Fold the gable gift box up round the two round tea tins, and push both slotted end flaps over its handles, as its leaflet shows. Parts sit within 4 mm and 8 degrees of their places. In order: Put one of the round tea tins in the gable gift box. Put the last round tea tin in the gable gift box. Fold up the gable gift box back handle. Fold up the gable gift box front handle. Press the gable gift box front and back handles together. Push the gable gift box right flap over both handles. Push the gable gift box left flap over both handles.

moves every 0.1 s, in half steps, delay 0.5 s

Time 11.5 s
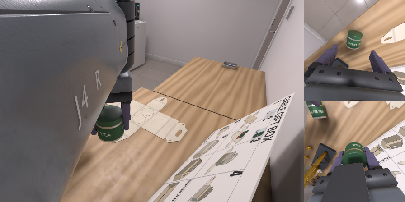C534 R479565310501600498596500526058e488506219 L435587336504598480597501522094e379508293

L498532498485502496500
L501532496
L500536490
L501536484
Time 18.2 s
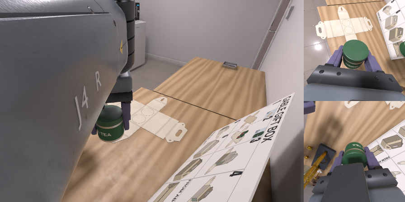C534 R479565310501600498596500526058e488507219 L449568341570564532545495411060e339484338

L503482493506512487500
L503488495505508491500
L501492496503504495500
L502496498502502498500
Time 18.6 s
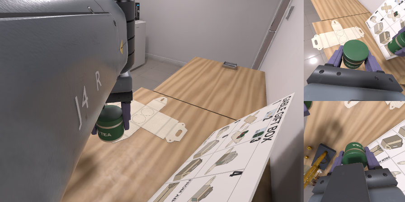C534 R479565310501600498596500526058e488507219 L450562340581551528534498406060e337482339

hold
hold
hold
B501502498
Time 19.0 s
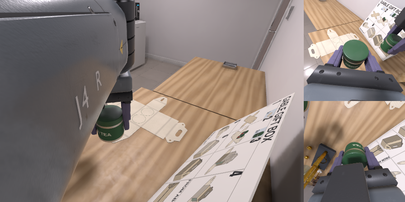C534 R479565310501600498596500526058e488507219 L451559338587543524526500403060e336481339

B505507490
B510514480
B515521469
B521528459
B526534450
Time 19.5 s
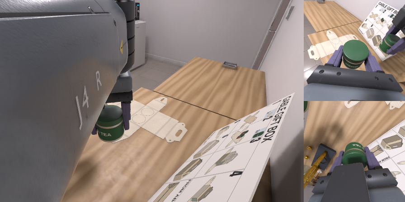C534 R479565310501600498597500526058e488507220 L451559338588542523526500403060e336481340

B530539442
B533543435
B536547430
B539550426
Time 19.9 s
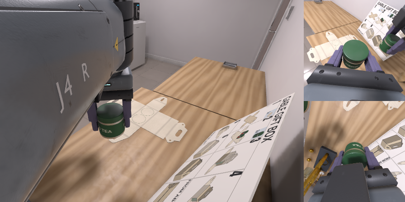C534 R479565314501600498598500519058e480507224 L453559344589542517519500402060e339481358

B541551423
B542552421
B541552422
B540551423
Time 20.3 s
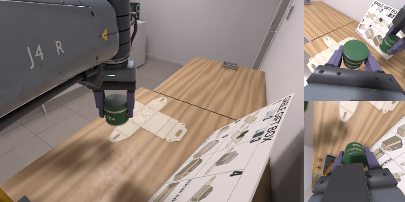C534 R482565327500600498600500498058e465507238 L463559362591542498498500400060e353481396

B538548427
B535545432
B532541438
B528537445
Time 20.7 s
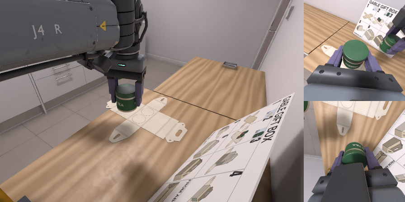C534 R487565339500600498597500477058e450507258 L475559377588542479477500403060e379481438

B524532453
B519525462
B514519472
B508512483
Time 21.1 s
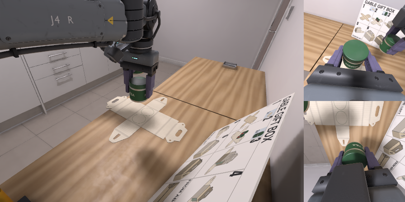C534 R495565351499600498590500457058e441507278 L492559390581542460456500410060e409481469

hold
hold
hold
hold
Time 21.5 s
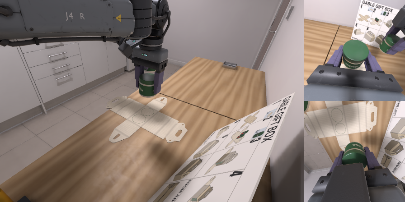C534 R501565356499600498583500445058e438507290 L504559396575542450444500417060e430481484

hold
hold
R500500500
R500508500e500508500 L500508500e500508500
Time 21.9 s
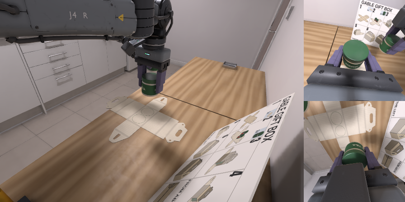C534 R502565357499600498582500443058e438507291 L505559396574542448443500418060e432481485

R500522500e500522500 L500522500e500522500
R500536500e500536500 L500536500e500536500
R500546500e502542498 L500546500e500544498
R500552500e502542498 L500552500e499548496
R500546500e502542500 L500546498e500544498
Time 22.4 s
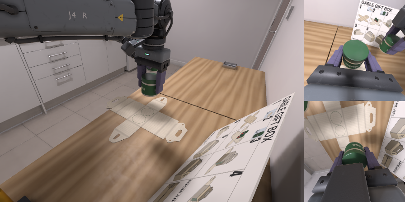C534 R502566357499600498582500443058e438507292 L505559397574542448443500418060e432482485

R502542500e500542500 L500542500e500542500
R500540500e500542500 L500542500e500542500
R500540500e500542500 L500542500e500540500
R500540500e500540500 L500540500e500540500
